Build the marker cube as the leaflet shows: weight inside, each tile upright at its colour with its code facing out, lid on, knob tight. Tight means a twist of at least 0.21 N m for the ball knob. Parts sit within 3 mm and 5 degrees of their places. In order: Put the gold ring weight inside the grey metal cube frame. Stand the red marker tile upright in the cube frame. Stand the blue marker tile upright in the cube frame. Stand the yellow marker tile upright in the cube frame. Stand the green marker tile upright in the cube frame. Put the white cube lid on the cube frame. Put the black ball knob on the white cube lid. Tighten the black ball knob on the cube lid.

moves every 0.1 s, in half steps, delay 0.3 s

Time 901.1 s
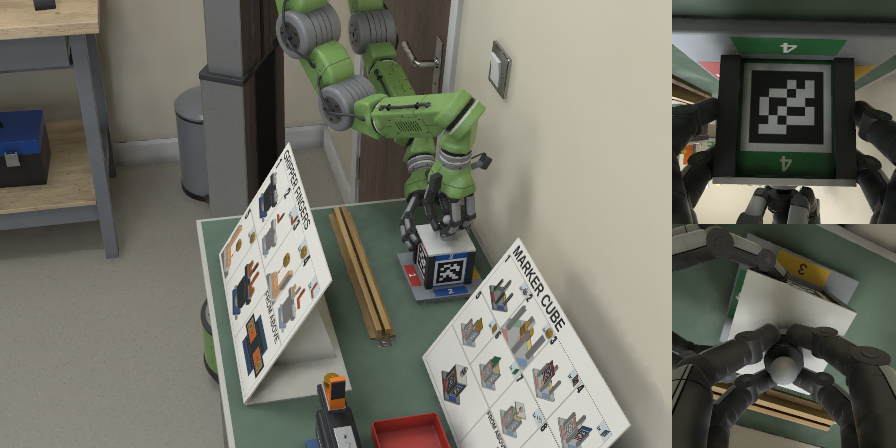C537 R562772613499600500542500409005t518489646i518510646m482511646r482489646e512735667 L560788623517550415598500520091t518555648i518448647m482452647r482550647e527732746

Rt500505498m500493497r500507497
Rt500503499i500497499m500496498r500504498
Rm500497499r500503499
Rt500501500i500499500m500499500r500502500
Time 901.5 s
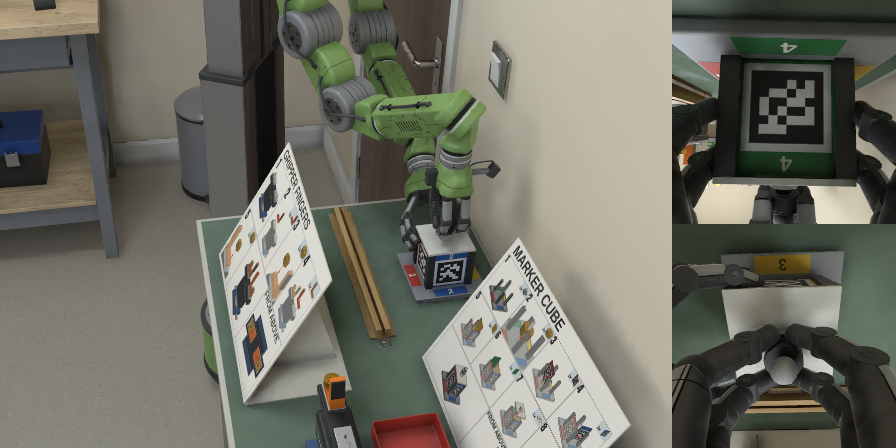C537 R562772613499600500521500402002t519490646i518508646m482510646r482490646e513735667 L560788623517550415598500520091t518555648i518448647m482452647r482550647e527732746

Rt500500499i500499500m500499500r500501500
Rt500499500i500501500m500501500r500499500
Rt500498500i500502500m500502500r500498500
Rt500498500i500502499m500502499r500498499
Rt500496500i500504500m500504500r500496500
Rt500493500i500510500m500507500r500491500
Ri500511500r500490500
Ri500507500r500494500
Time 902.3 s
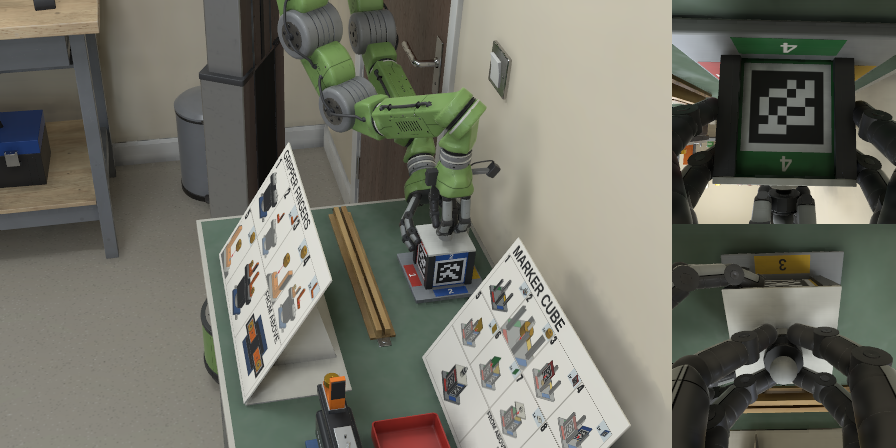C537 R562772613499600499521500402009t519487646i518511646m482513646r482487646e513735667 L560788623517550415598500520091t518555648i518448647m482452647r482550647e527732746

Rt500498500i500502500r500498500
Rt500499501
hold
hold
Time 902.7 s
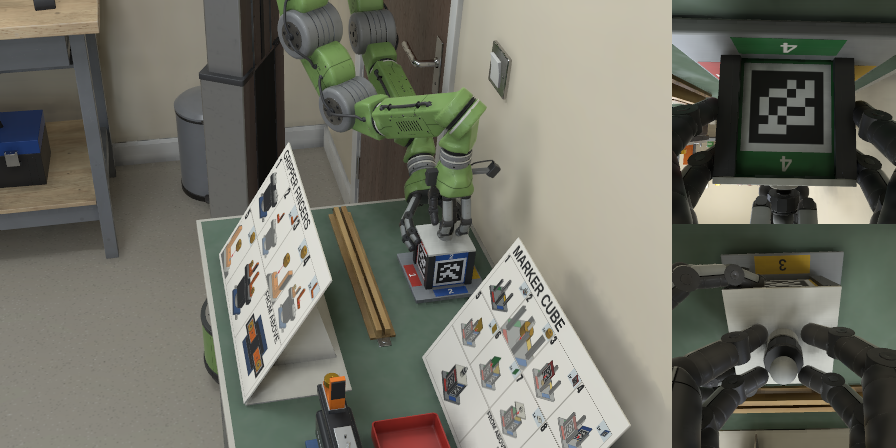C537 R562772613499600499521500402024t519480647i518520646m482519646r482479646e513735667 L560788623517550415598500520091t518555648i518448647m482452647r482550647e527732746

hold
R499498503500484500500m500501501
R499498503500462500500
R499498503500432500500
R499498503500408500500
R497498503500396500500
R497498503500394500500
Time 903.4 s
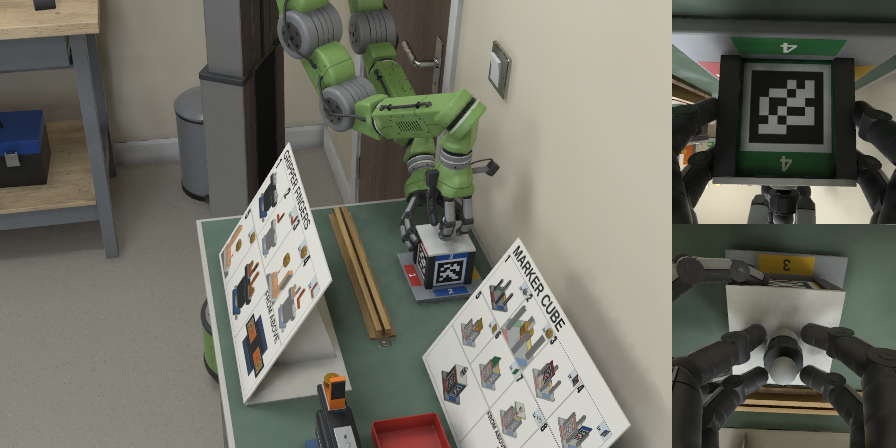C537 R562772613499600499539500408024t519480647i518520646m482520647r482479646e512735667 L560788623517550415598500520091t518555648i518448647m482452647r482550647e527732746

R499496503500394500500
R499498503500394500500
R497498503500394500500
R497498503500394500500
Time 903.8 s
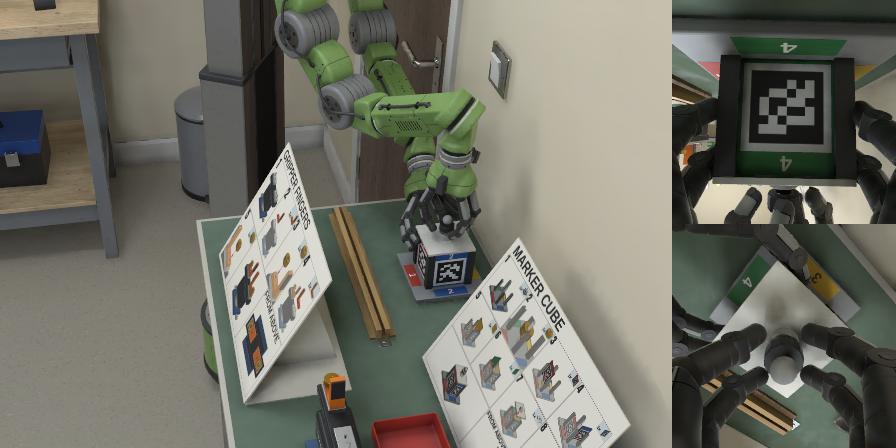C537 R562772613500600499591500459024t519480647i518520646m482520647r482479646e512733668 L560788623517550415598500520091t518555648i518448647m482452647r482550647e527732746

R499496503500394500500
R499498503500394500500
R499498503500396500500
R499498503500394500500
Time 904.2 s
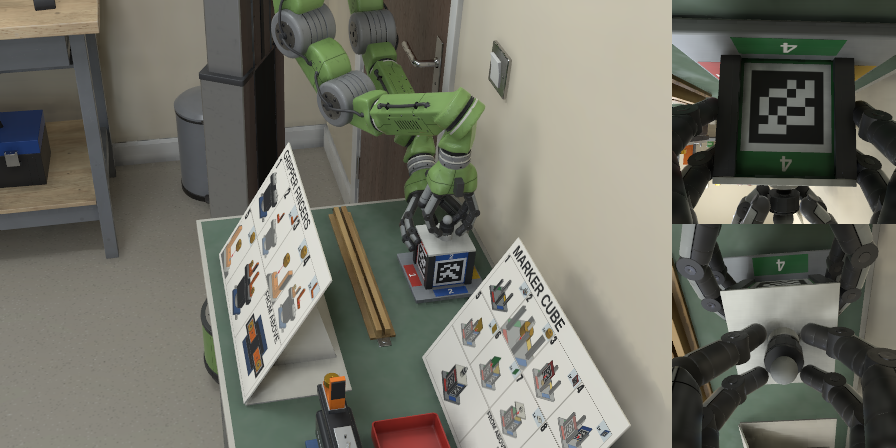C537 R562772614500600499593500536024t519480647i518520646m482520647r482479646e511731668 L560788623517550415598500520091t518555648i518448647m482452647r482550647e527732746

R499496503500394500500
R499498503500394500500
R499498503498396501500e497480503 Le501500497
R499498503498394501500
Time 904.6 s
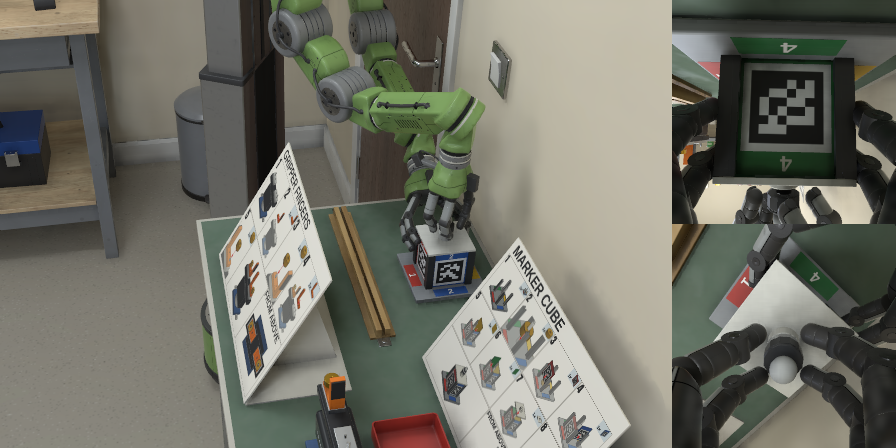C537 R562772614501600500541500591024t519480647i518520646m482520647r482479646e511729668 L560788623517550415598500520091t518555648i518448647m482452647r482550647e527732746

R499498503500394500500
R499498503500394500500
R497498503499396498500
R500496504499394498500
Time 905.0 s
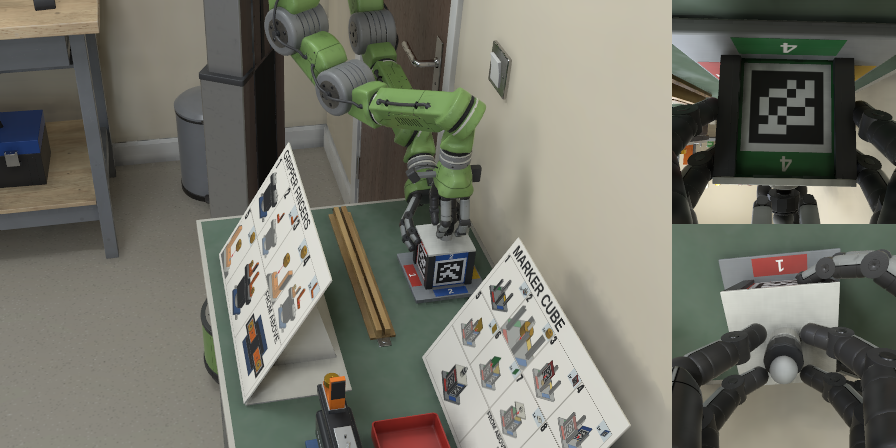C537 R562772614500600500466500594024t519480647i518520646m482520647r482479646e511725669 L560788623517550415598500520091t518555648i518448647m482452647r482550647e527732746

R499496503500394500500
R499498503500394500500
R499498503500394500500
R499498503500394500500
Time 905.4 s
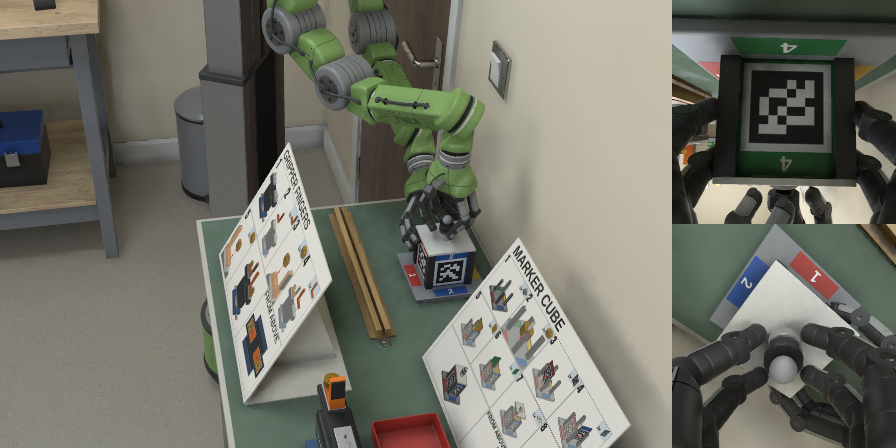C537 R562772614500600500410500543024t519480647i518520646m482520647r482479646e510723670 L560788623517550415598500520091t518555648i518448647m482452647r482550647e527732746

R499498503500394500500
R498498501500394500500
R499498503500394500500
R499498503499400498500
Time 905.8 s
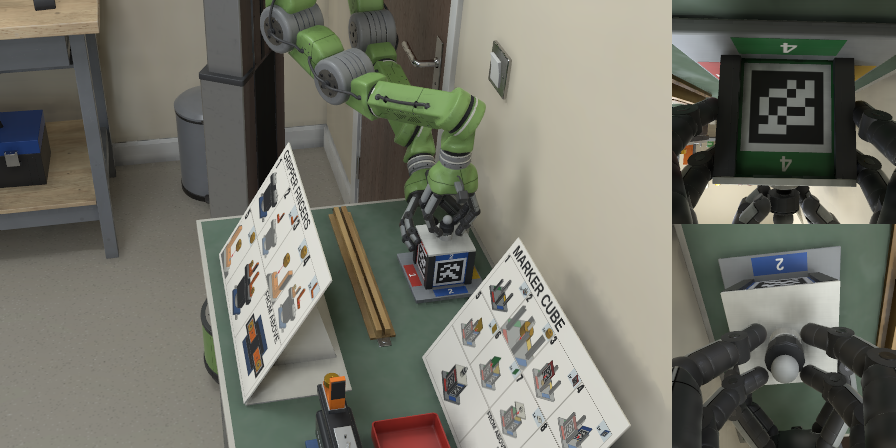C537 R562772614499600501405500467024t519480647i518520646m482520647r482479646e510720670 L560788623517550415598500520091t518555648i518448647m482452647r482550647e527732746

R499498503499420498500
R499498503500446500500
R499498503500472500500
hold
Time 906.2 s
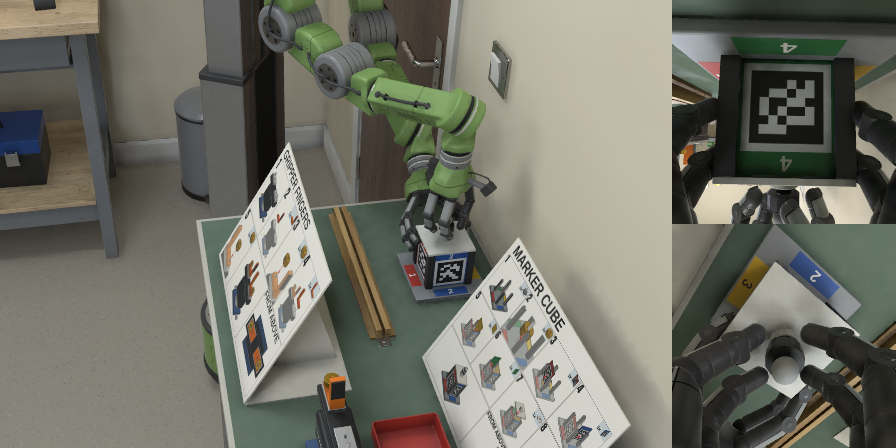C537 R562772614500600500452500412024t519480647i518520646m482520647r482479646e509717670 L560788623517550415598500520091t518555648i518448647m482452647r482550647e527732746

hold
hold
hold
R497500503
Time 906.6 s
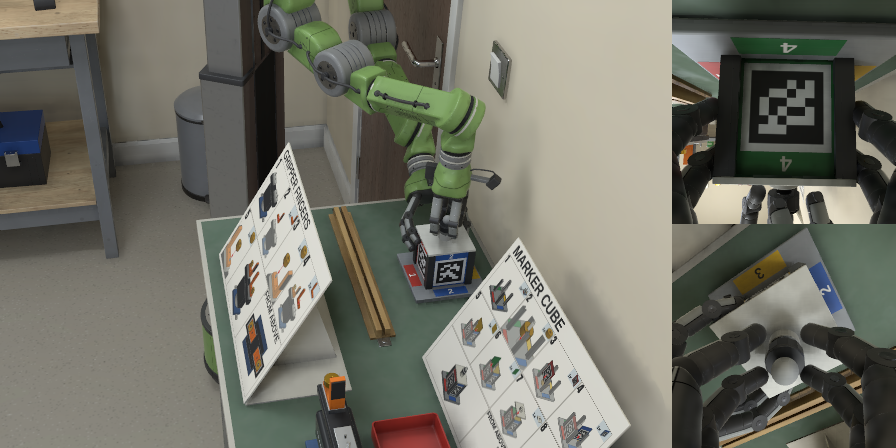C537 R562772613500600500469500405024t519480647i518520646m482520647r482479646e509716670 L560788623517550415598500520091t518555648i518448647m482452647r482550647e527732746

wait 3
Rt500506500i500496501m500494500r500504501
Ri500491501r500510501
Rt500506499i500496500m500494499r500505500
Rt500504500i500494500m500494500r500506500
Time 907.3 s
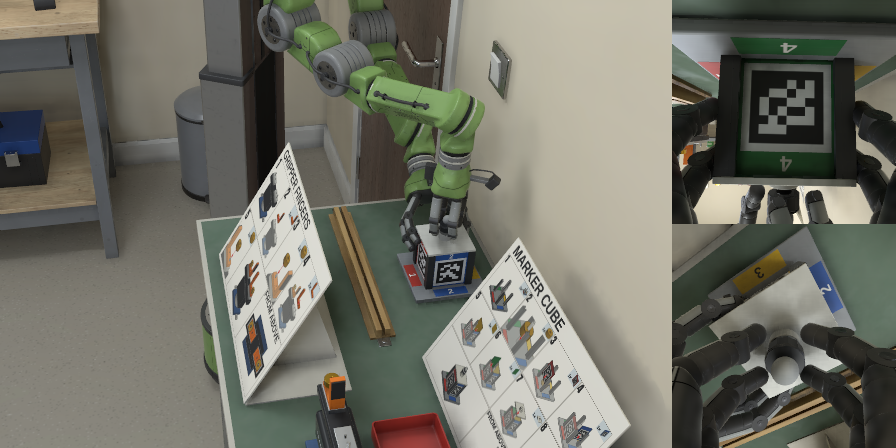C537 R562772614500600500469500405024t519481647i518520646m482520647r482479646e509716670 L560788623517550415598500520091t518555648i518448647m482452647r482550647e527732746

Rt500506498i500492497m500491497r500508497
Rt500501500i500498500m500498500r500503500
R499498503t500503499i500494498m500494498r500506498
Rt500506497i500490496m500490496r500509496
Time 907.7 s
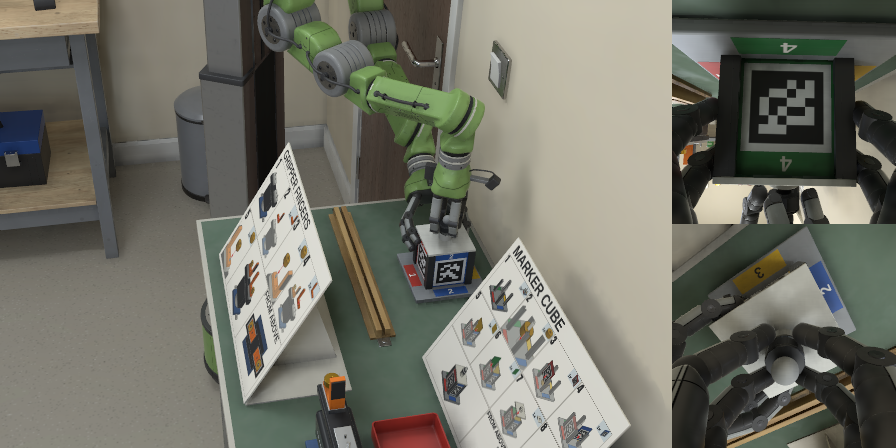C537 R562772614500600500469500405009t519488647i518513647m482513647r482487647e509716670 L560788623517550415598500520091t518555648i518448647m482452647r482550647e527732746

hold
Rt499505498i500492497r500506498
Rm500493497
hold
Rt500504499i500494498r500505498
R499498503498508501500t500503499i500495498m500494498r500504498
R499498503498520501500t500502499i500496498m500495498r500503499
R499498503500546500500i500498499m500497499r500501500
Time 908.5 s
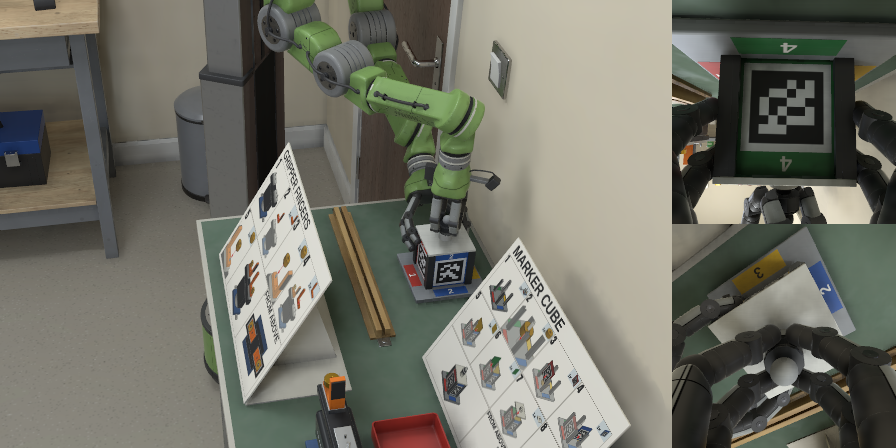C537 R562772613500600500469500405003t519491646i518509646m482509646r482492646e509716670 L560788623517550415598500520091t518555648i518448647m482452647r482550647e527732747

R499498503500578500500t500501500i500499500m500498499r500501500
R499498503500598500500r500501500
R499498503500604500500
R499498503500608500500r500500499
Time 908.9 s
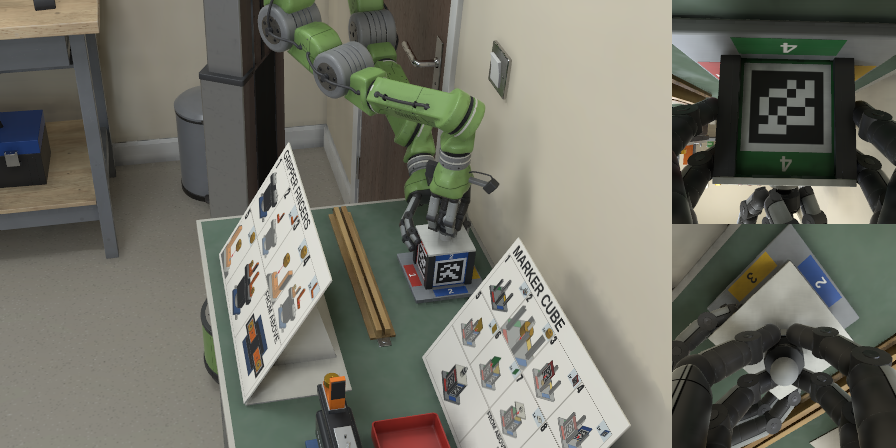C537 R561772614499600500439500421004t519490646i518510646m482510646r482491646e510718670 L560788623517550415598500520091t518555648i518448647m482452647r482550647e527732746

R499498503500608500500t499500500m500498500r500499500
R499498503500606500500i500499500m500499500
R499498503498606501500
R499498503498606501500i500501500
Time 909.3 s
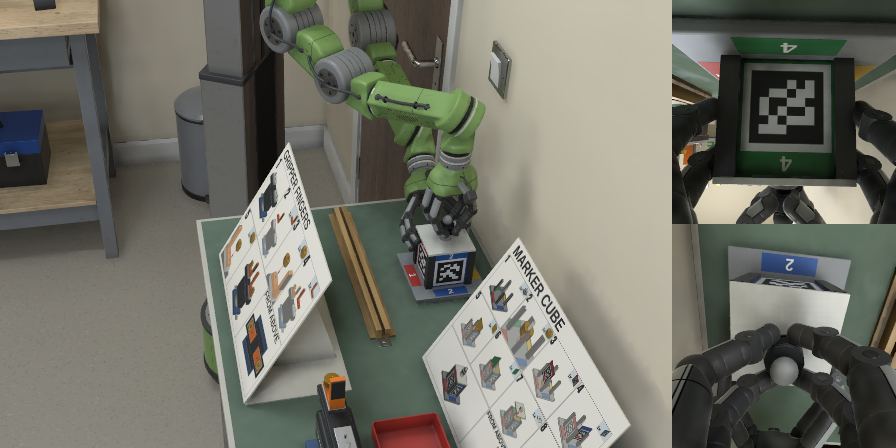C537 R562772614500600501401500486004t519490646i518510646m482510646r482490646e510721670 L560788623517550415598500520091t518555648i518448647m482452647r482550647e527732746

R499498503500606500500
R497498503500608500500
R497498503500608500500
R499498503500606500500
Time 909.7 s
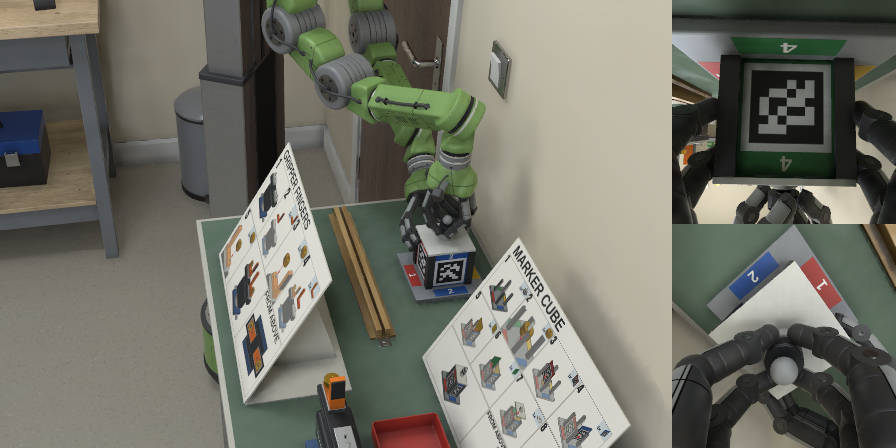C537 R562772614500600501420500560005t518489646i518511646m482511647r482490646e510724669 L560788623517550415598500520091t518555648i518448647m482452647r482550647e527732746

R499498503500606500500m500500499r500499500
R499498503500606500500
R499498503500606500500
R499498503500606500500t500502499i500498499m500497499r500501500
